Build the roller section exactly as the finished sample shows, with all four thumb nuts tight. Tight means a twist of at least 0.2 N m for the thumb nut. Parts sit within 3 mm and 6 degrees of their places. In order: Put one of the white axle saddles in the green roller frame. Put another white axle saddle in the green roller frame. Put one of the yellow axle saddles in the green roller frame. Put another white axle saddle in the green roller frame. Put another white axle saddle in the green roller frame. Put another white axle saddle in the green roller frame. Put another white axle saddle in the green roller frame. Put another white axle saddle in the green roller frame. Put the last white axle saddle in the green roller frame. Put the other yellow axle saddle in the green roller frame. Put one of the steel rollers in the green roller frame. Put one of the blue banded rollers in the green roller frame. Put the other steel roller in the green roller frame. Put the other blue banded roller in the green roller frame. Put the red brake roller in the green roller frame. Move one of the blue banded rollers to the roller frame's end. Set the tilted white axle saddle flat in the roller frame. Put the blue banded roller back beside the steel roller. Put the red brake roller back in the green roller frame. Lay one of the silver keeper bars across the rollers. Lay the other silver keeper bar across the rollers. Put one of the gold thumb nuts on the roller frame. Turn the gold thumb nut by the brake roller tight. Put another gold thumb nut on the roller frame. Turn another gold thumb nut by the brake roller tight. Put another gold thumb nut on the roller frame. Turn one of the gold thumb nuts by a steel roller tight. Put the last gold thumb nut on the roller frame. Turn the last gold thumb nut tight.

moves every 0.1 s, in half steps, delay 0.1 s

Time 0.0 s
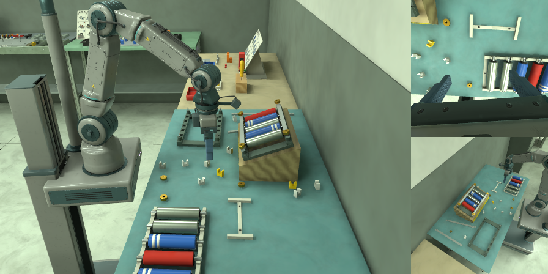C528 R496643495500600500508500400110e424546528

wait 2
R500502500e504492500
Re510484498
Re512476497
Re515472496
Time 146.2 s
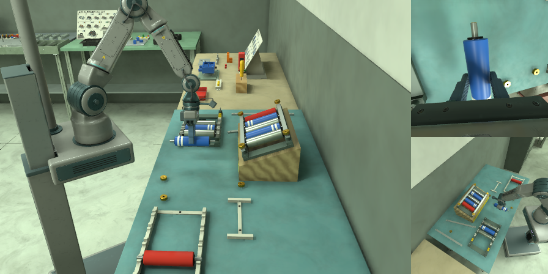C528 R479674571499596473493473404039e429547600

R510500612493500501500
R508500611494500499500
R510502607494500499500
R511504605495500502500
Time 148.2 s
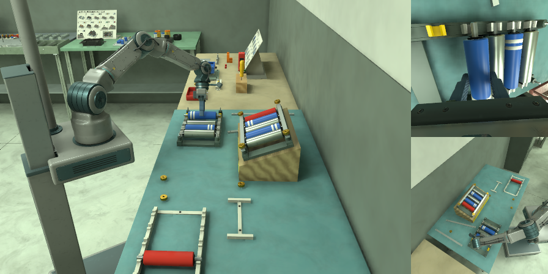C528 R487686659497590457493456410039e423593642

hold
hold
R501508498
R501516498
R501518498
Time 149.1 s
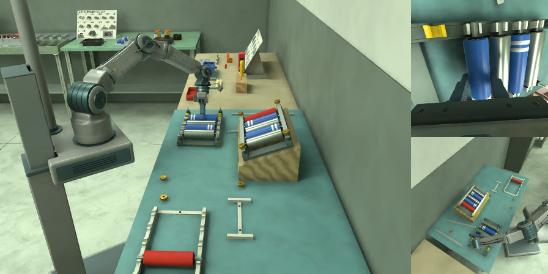C528 R487691658497590457493456410039e424595643

R498504499
R498506499
R497508501
hold
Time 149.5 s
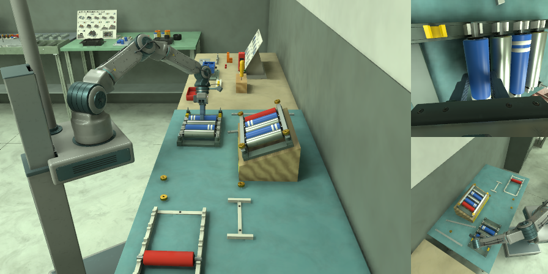C528 R487692659498590456493456410039e424596643

hold
R498506499501500503514
R498506499501500503507
hold
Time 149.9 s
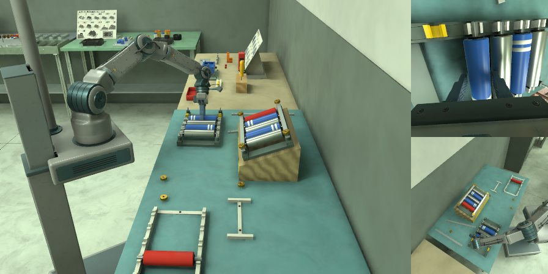C528 R487692659498590456492456410052e424596643

hold
R501496503
R501478512
R501458516500500500508
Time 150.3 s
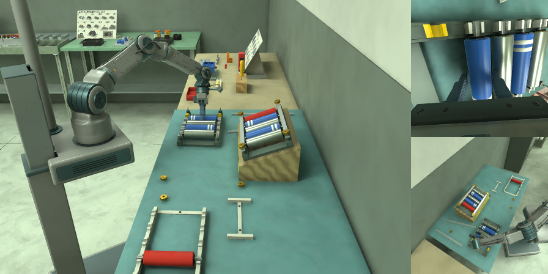C528 R487692659497590457493456410046e424597643

R501442503
R499440479502500501500
R495448442504500500500
R493464410e471422477
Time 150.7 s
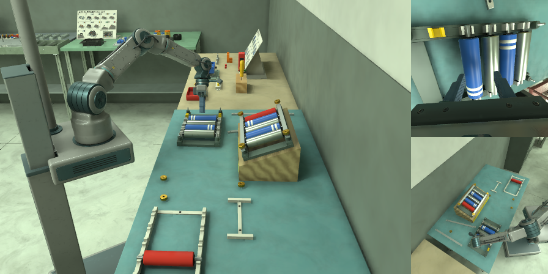C528 R487680658497591458493458410054e423590641

R491480391504500500500e477428473
R491492386504500500500
R492498385504500500500
R493500386504500500500
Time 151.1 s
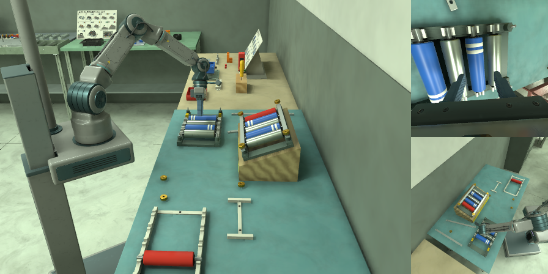C528 R485677634497592461493461408054e418574635

R495500386504500500500
R493500387504500500500
R490502388505500498500
R489502390507500499500
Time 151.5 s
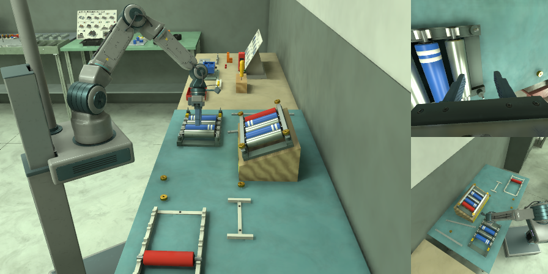C528 R483677610498594465493465407054e420563626

R492498389506500501500
R495494386504500500500
R492496389505500498500
R486498391507500499500
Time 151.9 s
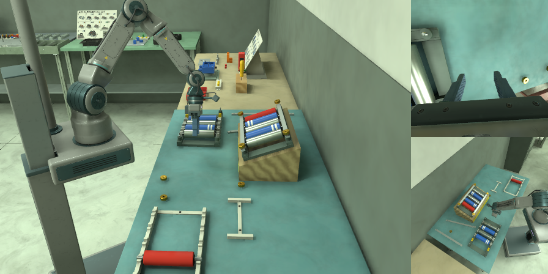C528 R481677586498595469493469405054e425555615

R486500391506498501500
R489500390506500501500
R489500390507500499500
R490500388507500499500
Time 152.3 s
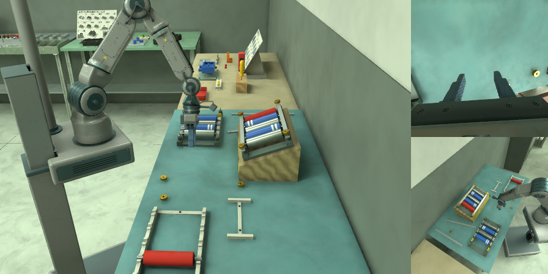C528 R479677563498597475493475404054e432549599

R494502388507500499500
R498502390506500501500
R497500387506500501500
R494498384507500499500
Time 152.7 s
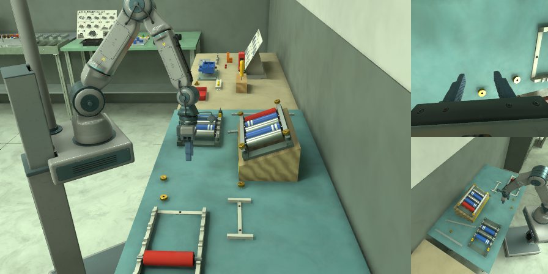C528 R477677539499598480494480402054e439545580

R492496385505500498500e511498410
R489496390505500498500e505500416
R487498394507500499500e504504415
R486498393507500499500e502508414
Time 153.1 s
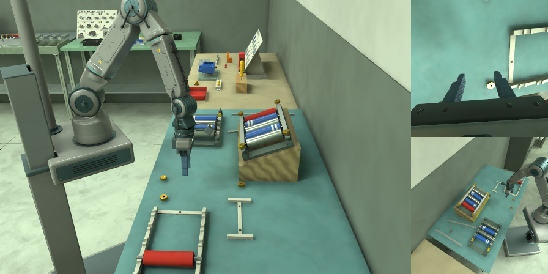C528 R475677515500599485494485401054e441545560

R489500390507500499500e502512414
R494502390506500501500e502516414
R496502389504500500500e501522416
R496502389505500498500e501526420
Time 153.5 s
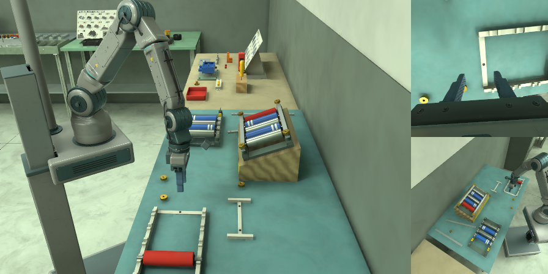C528 R473677491499599490494490401054e442547542

R494500390505500498500e499528424
R492500389504500500500
R491500386504500500500
R490500384505500498500
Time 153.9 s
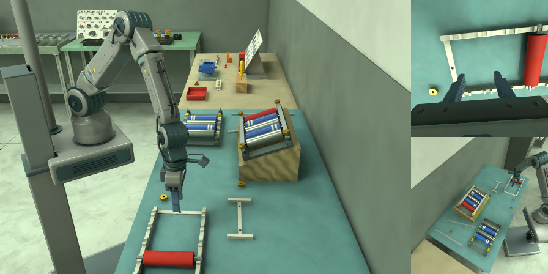C528 R472677467500600494494494400054e442553525

R489506386505500498500
R493514392504500500500
R494520399504500500500
R493524410
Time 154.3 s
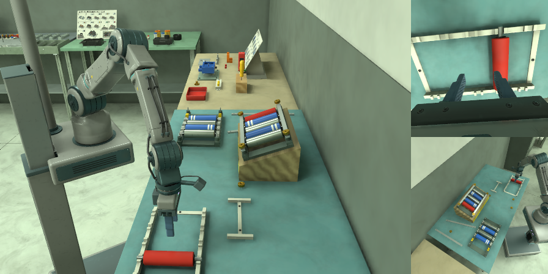C528 R470679443500600498494498400054e440563509

R491530436503500499500
R494534466
R497524488
hold
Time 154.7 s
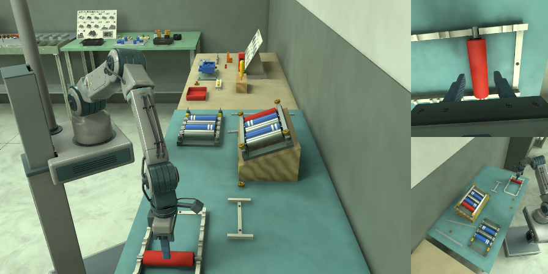C528 R468685432500600501494501400054e440575498

hold
R502498501
R502502501
R498514504
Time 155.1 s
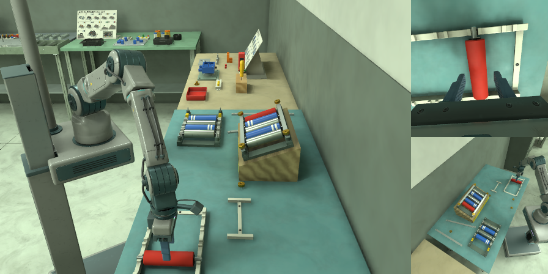C528 R468686431500600500494500400054e440575497

R497526505
R498534504
R497536501
R497528501
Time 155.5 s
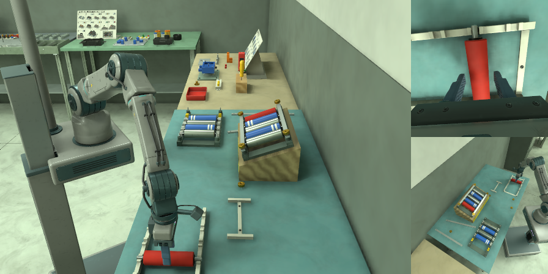C528 R468691432500600500494500400054e440578496

R499516502
hold
R499502502
R499500502500500500476
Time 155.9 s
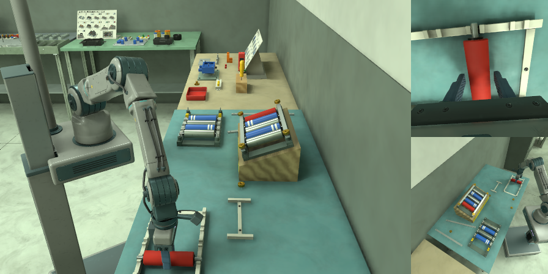C528 R468695432500600500494500400054e441580495

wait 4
R500500500
hold
hold
R501470503
R503438508
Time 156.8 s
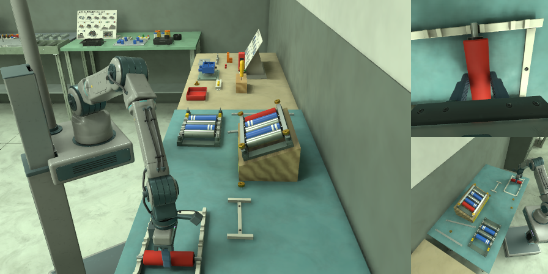C528 R467695432500600500494500400039e441580495

R505418531498500499500
R505422558496500500500
R506446583496500500500
R506472601496500500500
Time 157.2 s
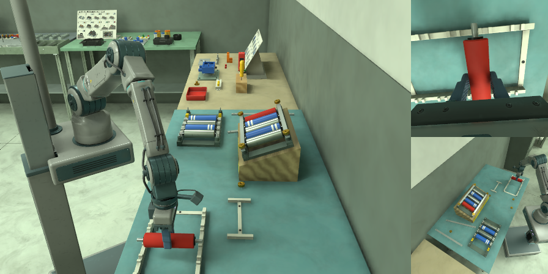C528 R468680439501600499494499400039e439568503

R506486612497500501500
R505488614496500503500
R506492610495500502500
R507496608496500500500e507466577
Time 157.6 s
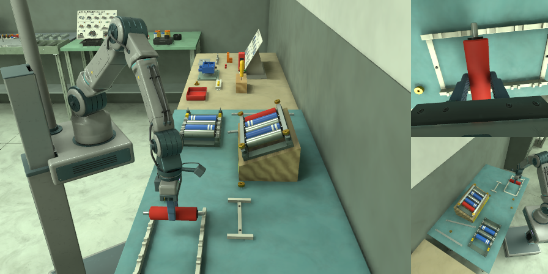C528 R470676462500600495494495400039e439555519

R508498606496500500500e508472575
R510498607495500502500
R511498610495500502500
R512498613496500500500
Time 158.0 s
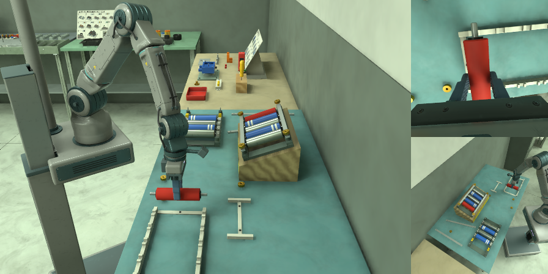C528 R472676485500600491494491401039e441548535

R511498614494500499500
R509500614493500501500
R509502614495500502500
R507502613495500502500
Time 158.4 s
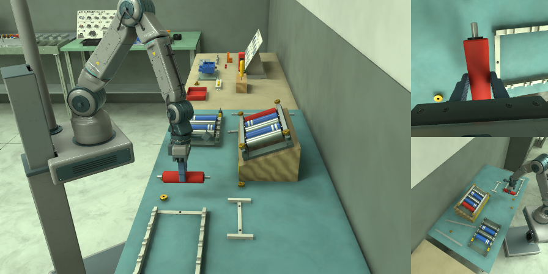C528 R474676509500599486494486401039e441545553

R506498610493500501500
R507496608494500499500
R508498606494500499500
R510500607495500502500
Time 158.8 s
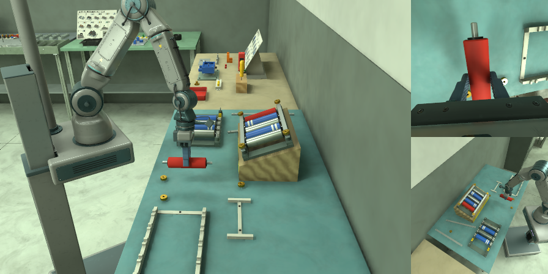C528 R476676533499598481493481402039e439544572

R508500611495500502500
R507500613493500501500
R506496612494500499500
R507494608493500501500
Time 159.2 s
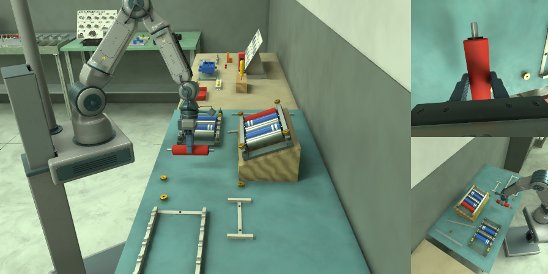C528 R478676556499597477493477403039e434546591

R511496605493500501500e466524579
R514500605493500501500
R514500607494500499500
R512498608496500500500
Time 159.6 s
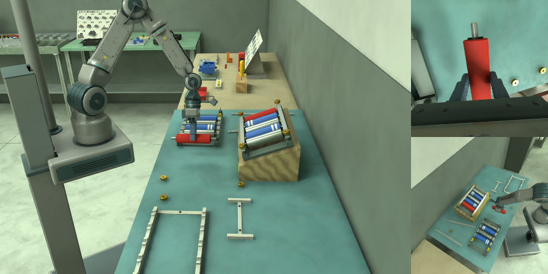C528 R480676579498596471493471404039e427551608

R509498609496500500500
R509498609493500501500
R510496607
R511496605496500500500
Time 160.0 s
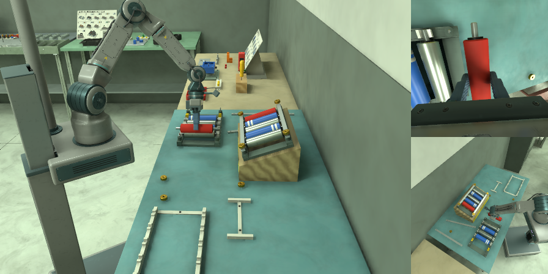C528 R482675602498594467493467406039e422558620

R510496607496500500500
R506496612493500501500
R503498613
R503500613496500500500e492556543
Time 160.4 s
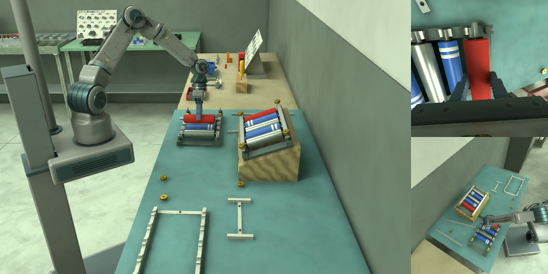C528 R484675626497593463493463407039e419566629

R506504610496500500500
R509506609496500500500
R512506608496500500500
R512506604496500500500
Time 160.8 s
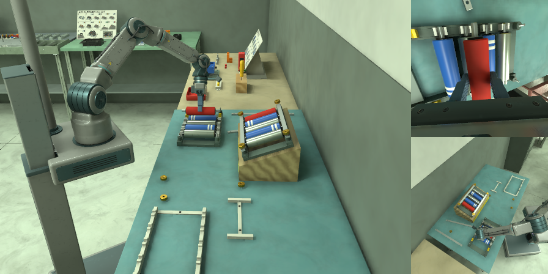C528 R486675650497591459493459409039e419579638

R510522589
R508540571498500499500
R507550541
R502548519
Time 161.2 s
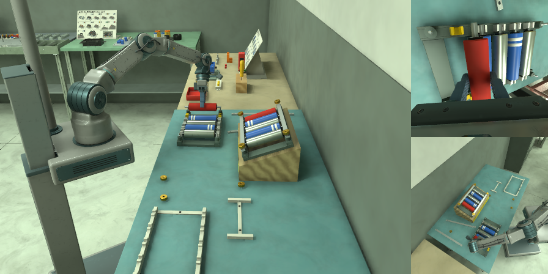C528 R488680669497590457493457410039e426597642

R502528505
R502508501
hold
hold
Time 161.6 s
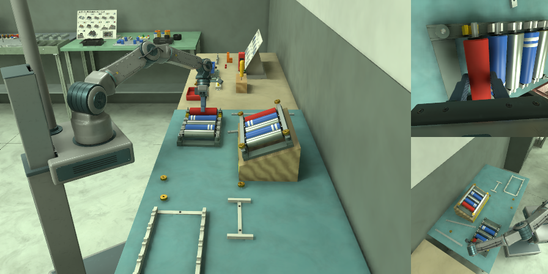C528 R488687672497590457493457410039e428604643

hold
R499504497
R497512496
R496516498
R500516500
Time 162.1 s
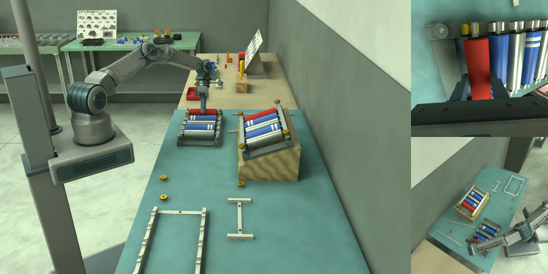C528 R488689672497590457493457410039e427604643

R503512499500498500500
R503508499
R500504500
R498502499
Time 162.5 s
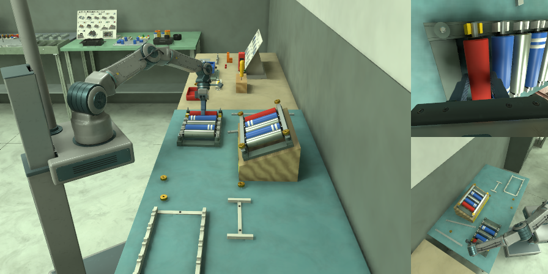C528 R488691672497590457494457410039e428606643

R498502499
R500504500
hold
hold
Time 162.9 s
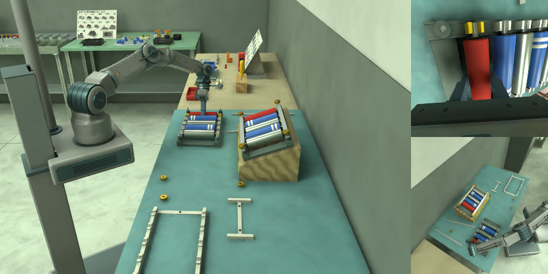C528 R488692672497590457494457410039e428606643

R501502498500500500514
R501502498500500500507
hold
hold
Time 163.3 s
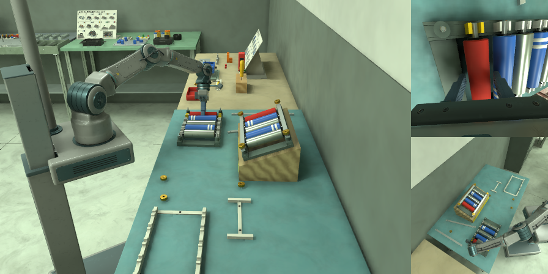C528 R488692672497590457494457410046e428607643

R500496500
R500478509
R501456516500500500488
R503440512
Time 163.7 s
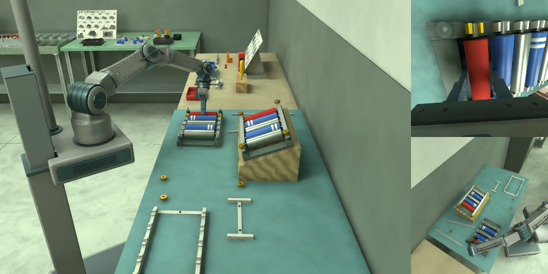C528 R488689673497590457494457410037e428606643

R512438499502500501500
R534458467509494500500
R557486439518488500496
R565500425525484499500e512428470
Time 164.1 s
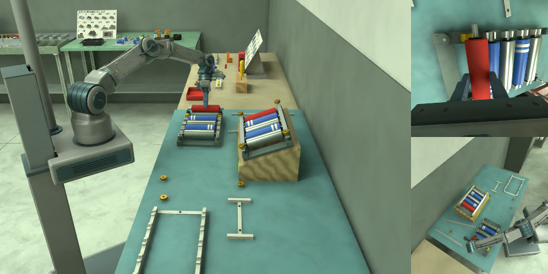C528 R493680670499592461496461408037e429599641

R570500425529484501500
R575500428530482501500
R586508420529482501500
R589514419526484502500
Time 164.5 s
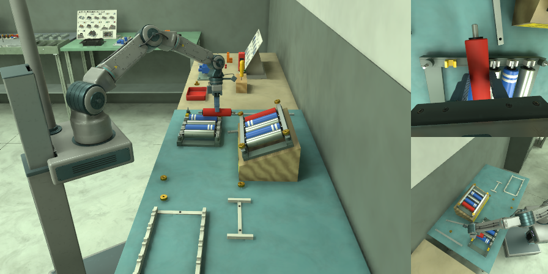C528 R507679655501598482509482402037e435584632

R579510429525484503500
R558512444521488503500
R542534460514492503500
R524550483
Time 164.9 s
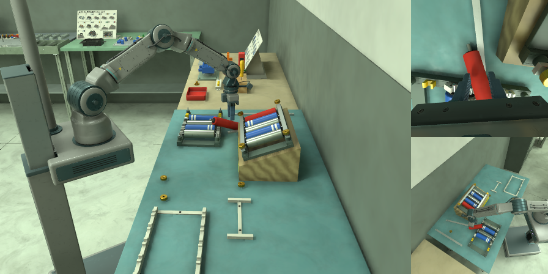C528 R523683640500600498519498402033e449581618

R507548499
R501540503
hold
hold
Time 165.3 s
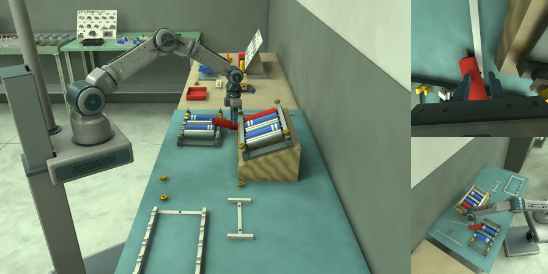C528 R525686639500600501520501402032e453584615

hold
R501530503
R501520503
R504512502
